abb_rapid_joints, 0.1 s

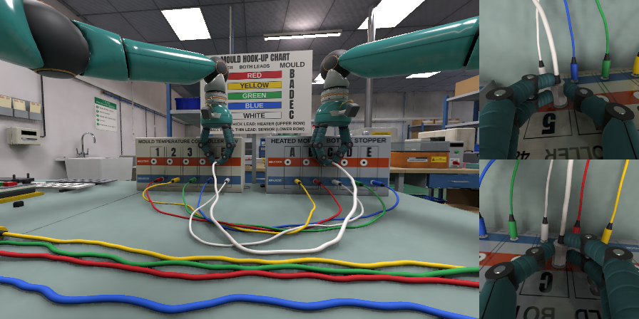R joints 114 59 -64 76 90 -99 -54, 624 -209 104, 8 0 -100, -12 99 -1, 9, tips 0 -13 145, 12 13 146, -12 14 147. L joints 122 45 -70 67 92 -97 -51, 632 99 105, 7 0 -100, 18 98 1, 9, tips 0 13 145, 12 -12 146, -12 -13 147. Torso joints 355. Base. Camera 180 6 124, 100 6 -5, 6 -100 0
T_ROB_R: MoveAbsJ [114.4,59.2,-63.8,75.9,90.0,-99.2,-54.0], vmax, fine, tool0;
T_ROB_R: g_MoveTo 9.3;
T_ROB_R: Set_thumb [0.0,-12.8,145.1];
T_ROB_R: Set_index [11.5,12.8,146.2];
T_ROB_R: Set_middle [-11.5,14.4,147.1];
T_ROB_L: MoveAbsJ [121.5,44.7,-70.0,66.9,91.6,-97.2,-50.9], vmax, fine, tool0;
T_ROB_L: g_MoveTo 8.9;
T_ROB_L: Set_thumb [0.0,13.2,144.7];
T_ROB_L: Set_index [11.5,-12.3,146.1];
T_ROB_L: Set_middle [-11.5,-13.2,147.0];
Set_torso [354.6];
Set_base [0.0,0.0,0.0];

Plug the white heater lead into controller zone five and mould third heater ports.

T_ROB_R: MoveAbsJ [114.5,58.8,-63.9,75.0,89.6,-98.8,-54.5], vmax, fine, tool0;
T_ROB_R: g_MoveTo 0.0;
T_ROB_R: Set_thumb [0.0,7.7,135.1];
T_ROB_R: Set_index [11.5,-2.3,140.0];
T_ROB_R: Set_middle [-11.5,-4.7,139.1];
T_ROB_L: MoveAbsJ [121.6,44.0,-70.2,65.0,91.0,-96.7,-51.9], vmax, fine, tool0;
T_ROB_L: g_MoveTo 0.0;
T_ROB_L: Set_thumb [0.0,-11.7,130.8];
T_ROB_L: Set_index [11.5,6.7,137.1];
T_ROB_L: Set_middle [-11.5,9.2,136.0];
Set_base [0.1,0.0,0.0];
